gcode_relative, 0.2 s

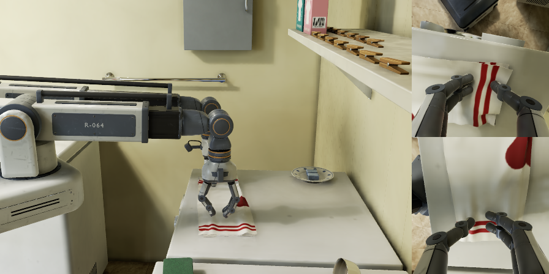R 445 -442 41, 0 1 -100, 79 -62 0, 18, tips 0 -18 145, 12 17 147, -12 17 147. L 607 -219 18, -2 -1 -100, 62 79 -2, 30, tips 0 27 145, 12 -20 146, -12 -20 146. Camera -296 -1256 575, 62 73 -28, 76 -65 -1

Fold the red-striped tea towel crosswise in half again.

T1 G91 G1 X-28.6 Y-6.9 Z4.3 A0.0 B0.0 C0.0 S18.2
T2 G91 G1 X0.0 Y0.0 Z0.0 A0.0 B0.0 C0.0 S30.6
